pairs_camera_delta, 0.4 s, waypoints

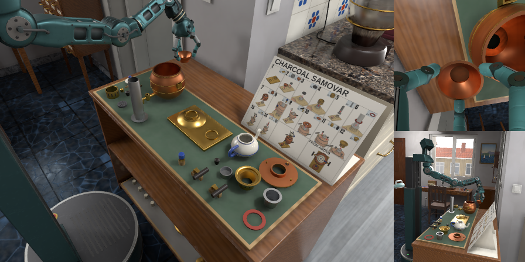R -57 -349 1285, 0 75 66, -100 -4 5, 68, tips 0 -42 152, 37 21 152, -37 22 152. Base. Camera 778, 0 -74 -67

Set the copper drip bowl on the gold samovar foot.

position x=+60 y=+102 z=-84 rotation rx=+0.1 ry=+13.8 rz=+12.2 grip=-15 thumb thumb_x=+0 thumb_y=+7 thumb_z=-1 index index_x=-8 index_y=-5 index_z=-2 middle middle_x=+10 middle_y=-5 middle_z=-2 | base forward=+0 left=+0 turn_left=+0.0
